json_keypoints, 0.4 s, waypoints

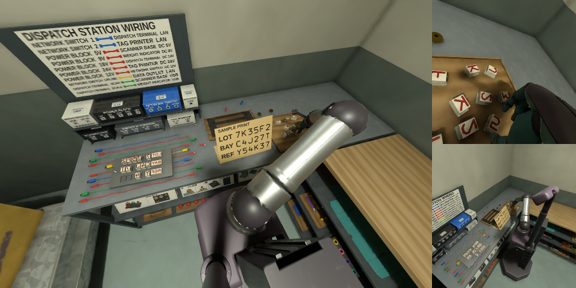R 409 -584 56, 0 0 -100, 59 -81 0, 25, tips 15 19 124, 15 75 126, 7 43 74, -10 40 66, -22 39 60. Base. Camera 9 128 772, 54 -18 -83, -32 -95 0
{"arm": {"points": [409.3, -583.7, 176.3, 396.1, -565.3, 56.3, 422.7, -601.8, 56.3], "thumb": [14.7, 18.8, 124.3], "index": [14.8, 74.6, 125.7], "middle": [6.6, 43.2, 74.0], "ring": [-9.8, 40.3, 66.0], "little": [-21.7, 39.3, 59.8]}, "base": [0.0, 0.0, 0.000]}

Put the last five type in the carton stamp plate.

{"arm": {"points": [410.5, -585.2, 150.3, 397.0, -566.4, 30.3, 424.3, -603.7, 30.3], "thumb": [14.9, 18.2, 124.2], "index": [14.5, 75.0, 125.7], "middle": [6.6, 43.8, 73.5], "ring": [-9.8, 40.2, 66.0], "little": [-21.1, 39.2, 59.4]}, "base": [-0.1, -0.4, 0.000]}
